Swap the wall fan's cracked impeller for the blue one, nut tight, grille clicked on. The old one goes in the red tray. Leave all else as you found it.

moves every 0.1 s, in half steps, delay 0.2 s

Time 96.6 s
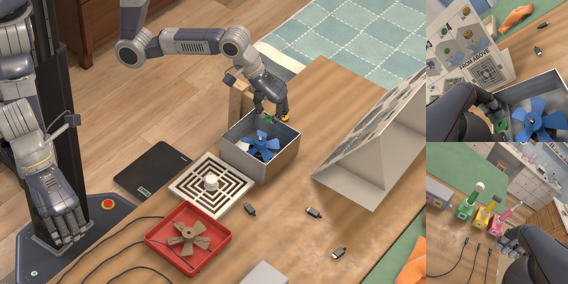C547 R433790463500600500561500421062t514508625i521585625m504586625r488586622l472588609e401806515 L543836585500600500408500539016t516470624i524438625m506439625r490458556l478458551e449810623

L491522492
hold
hold
hold
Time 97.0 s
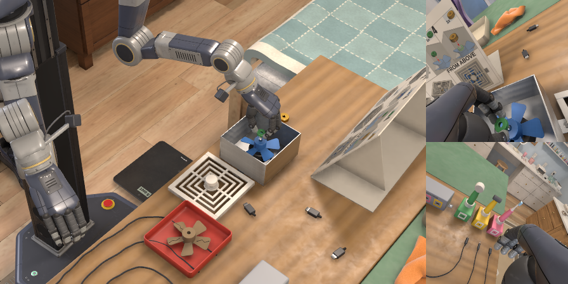C547 R433790463500600500562500421062t514508625i521585625m504586625r488586622l472588609e402806515 L540841579500600500408500539016t516470624i524438625m506439625r490458556l478458551e448810624

L498502499
L498504499t500489497r500499499l500500499
L497506497
L495508497
L495508497
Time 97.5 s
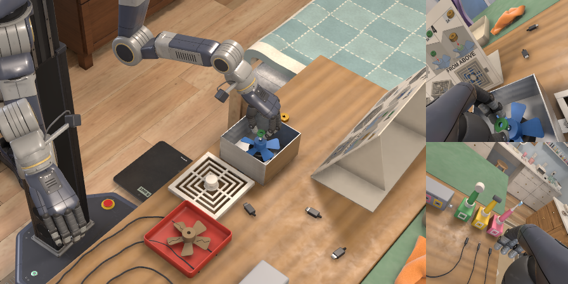C547 R433790463500600500562500421062t514508625i521585625m504586625r488586622l472588609e402806515 L540841579500600500408500539016t516470624i524438625m506439625r490458556l478458551e448810624

L495508497
L495508497t500491497i498506498m500504498
L495508497t500493498i499505498
L495506497r500500501l501500501
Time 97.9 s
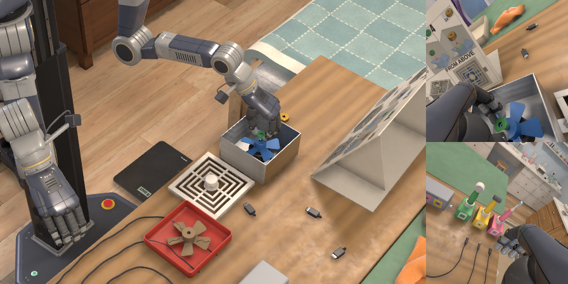C547 R433790463500600500562500421062t514508625i521585625m504586625r488586622l472588609e402806515 L540842579500600500408500539016t515470624i524438625m506439625r490457555l478458550e448809625

Lt501492498i499504499m500503499
Lt501491498
hold
L495504497
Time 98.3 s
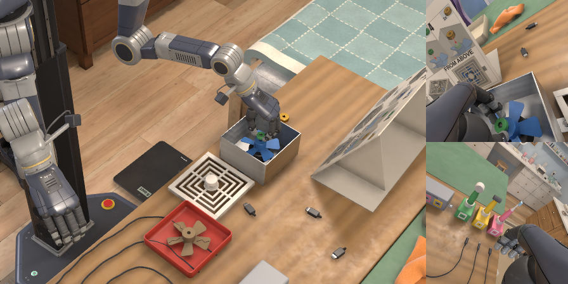C547 R433790463500600500562500421062t514508625i521585625m504586625r488586622l472588609e402806515 L540843579500600500408500539017t515470624i524439625m506439625r490457556l478458551e448809625

L495510497
L497518497
L497516497
L496512499
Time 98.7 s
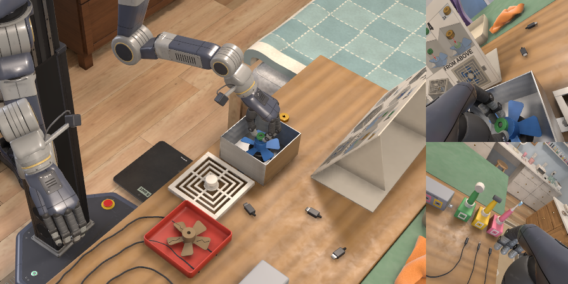C547 R433790463500600500562500421062t514508625i521585625m504586625r488586622l472588609e402806515 L539844579500600500408500539017t515470624i523438625m506439625r490457557l478458551e448809625

hold
hold
Lt501490498i499506499m500504499
Lt501489497i499506498
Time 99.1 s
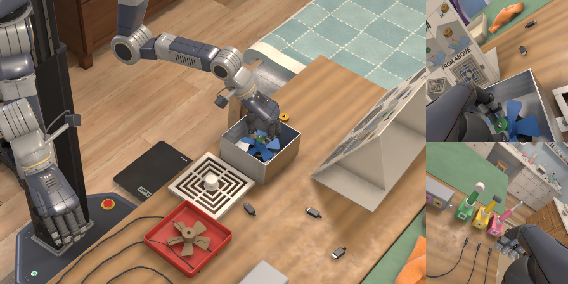C547 R433790463500600500561500421062t514508625i521585625m504586625r488586622l472588609e401806515 L540846579501600500408501539017t515470624i523438625m506439625r490457557l478458551e447809626

Lt500491498i499505499
Lt500497499i500501499m500501499
L495506497502502501500t500501500i500499500m500499500
Lt500502500i500498500m500498500
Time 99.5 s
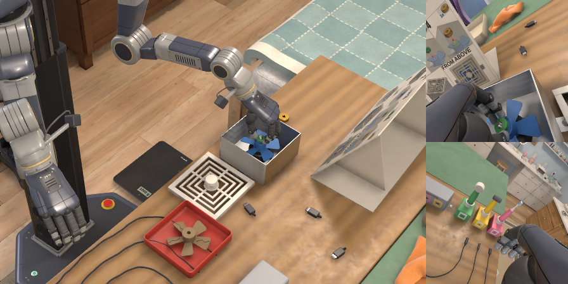C547 R433790463500600500561500421062t514508625i521585625m504586625r488586622l472588609e402806515 L540846579501600500408501539017t515470624i523439626m506439625r490457557l478458551e447809626

L496500499t500503500i500496500m500496501
L496474501t500504500i500495500m500494501
L502446506500498500500t500511500i500486500m500486501r500501502l500501501
L516448535t500515500i500483500m500482500r500502506l501503503
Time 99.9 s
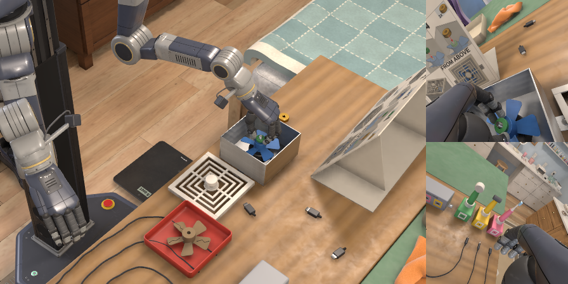C547 R433790463500600500562500421062t514508625i521585625m504586625r488586622l472588609e402806515 L540846579500600500408500540021t515473625i523436625m506437625r490457557l478458551e448809625

L534466567l501502505
L544484585t500506500l500501503
L547496590r500500502l500500502
L548502592r500500502l500500502
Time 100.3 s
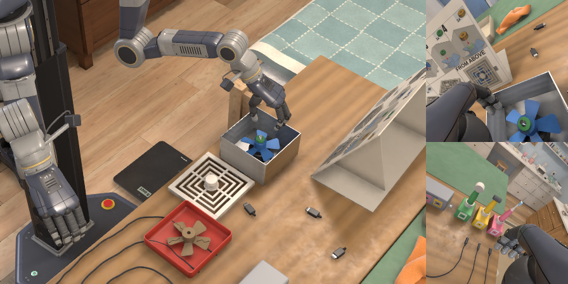C547 R433790463500600500562500421062t514508625i521585625m504586625r488586622l472588609e402806515 L544836587500600500408500539053t515487625i523419626m506419625r490459561l479461555e450810622

L546506586r500500502e565492452
L535536571r500500502l500500502
L523566551r500500502
L511576530l501500502
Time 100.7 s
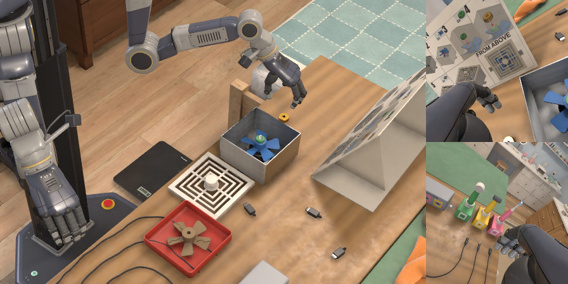C547 R433790463500600500562500421062t514508625i521585625m504586625r488586622l472588609e401806515 L556836607500600500408500539057t515489625i523418625m506417625r490459564l478461557e457809615

L501570510
L496544501
hold
hold
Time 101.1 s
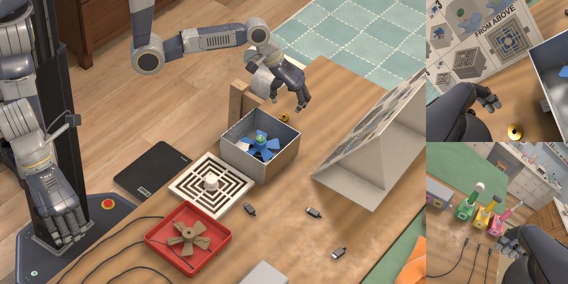C547 R433790463500600500562500421062t514508625i521585625m504586625r488586622l472588609e401806515 L560851615500600500408500540057t515489625i523418625m506417625r490459566l479461560e458809615

hold
L493518498t500495500i500505500m500505500
L491534498
L491534498i500505500m500505500
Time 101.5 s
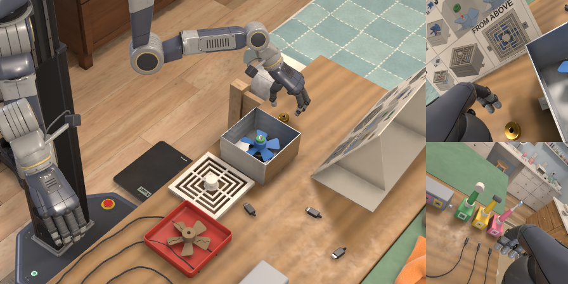C547 R433790463500600500561500421062t514508625i521585625m504586625r488586622l472588609e401806515 L560852615500600500408500540057t515489625i523418625m506417625r490459566l479461560e458809615

L494526500t500501500i501500500m500501500
L494522500t500496500i500502500m500502500r500500499l500500499
L493520498t500497500i500502500m500502500r500501500l500500499
L495512497
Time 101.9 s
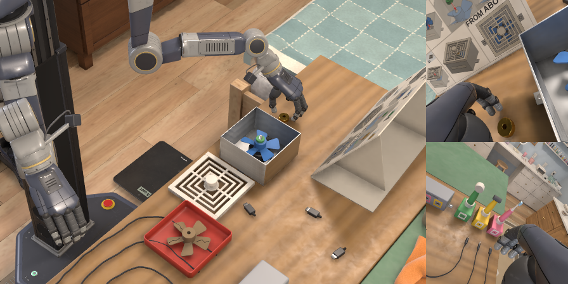C547 R433790463500600500562500421062t514508625i521585625m504586625r488586622l472588609e401806515 L559859615500600500408500540047t515485625i524423625m506422625r490459566l479461560e457809616

Lt500493498i500505499m500504499r500500498l500500499
Lt500499500i500501500m500501500r500499500l500500501
Lt500501500i500499500r500500501
Lt500498501i500503501m500503501
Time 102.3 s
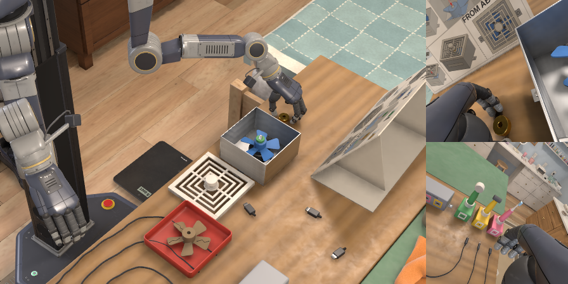C547 R433790463500600500562500421062t514508625i521585625m504586625r488586622l472588609e401806515 L559862615500600500408500540040t515480624i524426625m506425625r490460565l479461559e456809616

Lt500496500i500505500m500504500
Lt500495500i500505500m500505500
L495500497501502502500t500495500i500506500m500505500
Lt500496500i500505500m500505500
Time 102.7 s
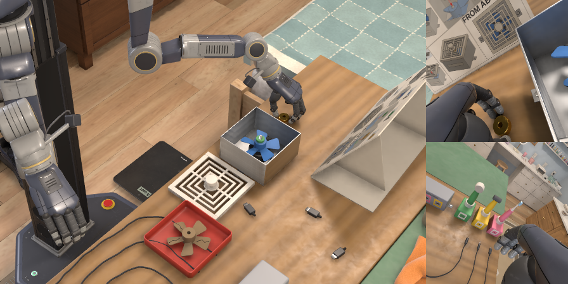C547 R433790463500600500562500421062t514508625i521585625m504586625r488586622l472588609e401806515 L559862615500600500408500540033t515477624i524430626m506429625r490460566l479461560e456809616

Lt500496500i500506500m500505500
L494502500t500501500i500501500m500505500
Lm500502500
Lt500492498i499505499m500502499r500500499l500500499
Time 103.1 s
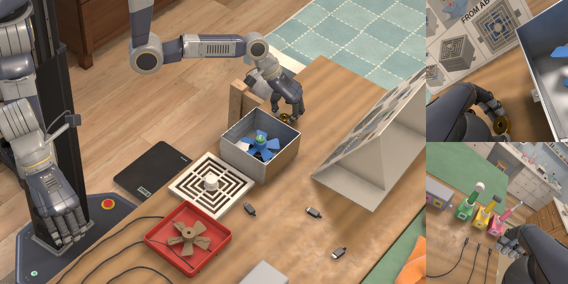C547 R433790463500600500562500421062t514508625i521585625m504586625r488586622l472588609e401806515 L559861615500600500409500541025t515474625i524434626m506434626r490460566l479461560e457809616

Lt501484496i499508498m500504498r500500497l501500497
L495500497
L495490497m500505498r500500497l501499497
L495482497i499508498r500500497l501500497
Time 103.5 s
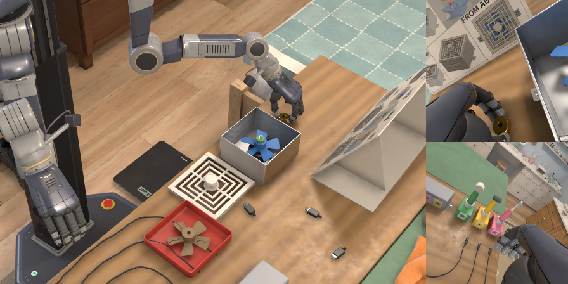C547 R433790463500600500561500421062t514508625i521585625m504586625r488586622l472588609e401806515 L559862615500600500409500541023t515473624i524435626m506436625r490460564l479461558e457809616

L495480497r500500497l500500498
L495482497t501486497r500500497l500500498
L496490499r500500497l500500498
Lm500506498l500499498
